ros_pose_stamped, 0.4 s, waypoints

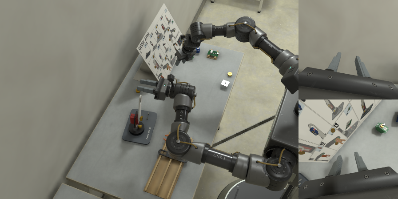R 716 -376 104, 31 -3 -95, -51 -85 -14, 38. L 726 76 380, 98 20 4, 21 -95 -25, 44. Base. Camera 176 1032 1657, 30 -55 -78, -90 -44 -3
right_pose: {position: {x: 0.7156, y: -0.3760, z: 0.1043}, orientation: {x: -0.948, y: 0.275, z: -0.156, w: 0.030}}
right_gripper: {position: 0.0379}
left_pose: {position: {x: 0.7261, y: 0.0759, z: 0.3796}, orientation: {x: -0.694, y: 0.016, z: -0.701, w: 0.164}}
left_gripper: {position: 0.0437}
base: {forward: 0.0000, left: 0.0000, turn_left: 0.000}

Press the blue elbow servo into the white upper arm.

right_pose: {position: {x: 0.7155, y: -0.4169, z: 0.1092}, orientation: {x: -0.933, y: 0.317, z: -0.166, w: -0.052}}
left_pose: {position: {x: 0.7258, y: 0.0759, z: 0.3796}, orientation: {x: -0.694, y: 0.016, z: -0.701, w: 0.164}}
base: {forward: -0.0001, left: 0.0000, turn_left: 0.000}
